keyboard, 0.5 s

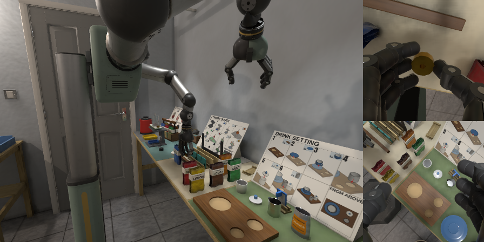R 216 -25 585, 21 77 60, 94 0 -33, 79, tips 0 -49 145, 23 47 146, 0 47 147, -23 48 147. L 31 385 976, 1 100 4, 56 3 -83, 22, tips 0 20 145, 23 -13 145, 0 -20 147, -23 -12 145. Base. Camera 1296, 0 19 98, 100 1 0

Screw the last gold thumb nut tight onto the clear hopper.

L> a38 r82 w92 i3 q10 l13 x15 thumb 0 -2 -1 index 0 1 0 ring 0 1 0
